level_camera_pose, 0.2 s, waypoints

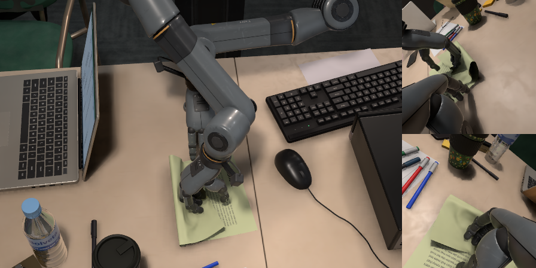R 21 1176 677, 35 94 -1, -93 35 -12, 40, tips 17 19 124, 26 75 125, 6 75 125, -15 75 121. L -13 1176 863, -1 99 16, -12 -16 98, 96, tips 17 13 122, 29 -106 123, 6 -103 125, -18 -107 121. Camera 1202, 0 81 59, 100 0 0
R505794419535594499407535488040t500500500i500500500m500500500r500500500 L497794466499599516488484598096t500500500i500500500m500500500r500500500

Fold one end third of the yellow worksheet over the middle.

R506795419536593500407536487042i500501500m500503502 L499790466499598518488482598096m500502501
